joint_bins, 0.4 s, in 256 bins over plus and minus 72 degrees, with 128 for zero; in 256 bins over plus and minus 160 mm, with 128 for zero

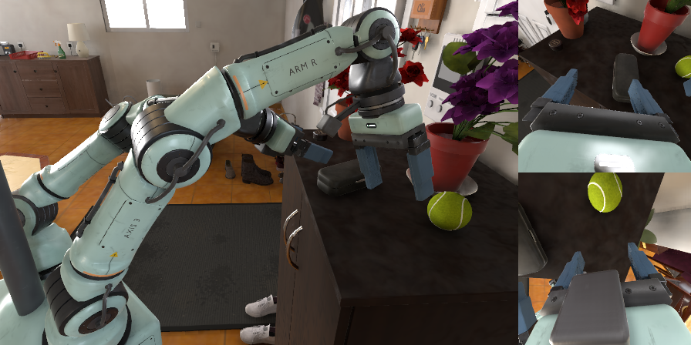R joints 6 13 -17 47 -29 93 -14, 361 -515 95, 10 -35 -93, -32 -90 30, 83. L joints -40 61 64 60 -115 83 -117, 412 -315 88, 85 -25 -47, -33 -94 -10, 94. Torso joints 340. Camera -100 -636 347, 65 58 -48, 67 -74 1

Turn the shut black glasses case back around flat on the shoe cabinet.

112 139 132 121 121 137 145 224 157 109 143 165 138 131 136 255 128
